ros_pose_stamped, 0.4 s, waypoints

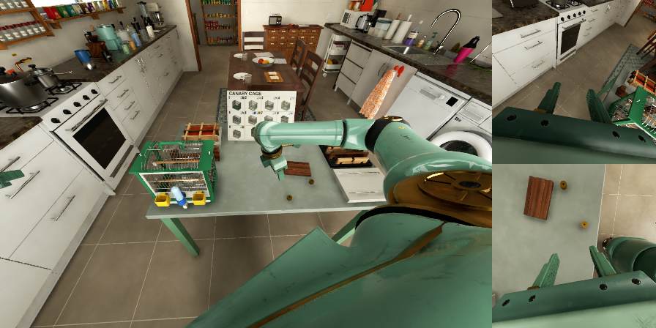R 393 -374 194, -5 -29 -95, -98 22 -2, 58. L 628 331 376, 82 0 -57, 0 -100 1, 50. Base. Head -33 47. Camera 103 -43 694, 57 -36 -74, -54 -84 0
right_pose: {position: {x: 0.3926, y: -0.3742, z: 0.1942}, orientation: {x: 0.617, y: -0.772, z: 0.100, w: 0.112}}
right_gripper: {position: 0.0584}
left_pose: {position: {x: 0.6276, y: 0.3308, z: 0.3755}, orientation: {x: 0.885, y: 0.004, z: 0.465, w: 0.002}}
left_gripper: {position: 0.0497}
base: {forward: 0.0000, left: 0.0000, turn_left: 0.000}
head: {pan: -0.568, tilt: 0.827}

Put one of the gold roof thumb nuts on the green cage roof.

right_pose: {position: {x: 0.3479, y: -0.4177, z: 0.1243}, orientation: {x: 0.422, y: -0.906, z: 0.018, w: 0.026}}
right_gripper: {position: 0.0534}
left_pose: {position: {x: 0.6274, y: 0.3308, z: 0.3755}, orientation: {x: 0.885, y: 0.004, z: 0.465, w: 0.002}}
base: {forward: -0.0002, left: -0.0001, turn_left: 0.000}
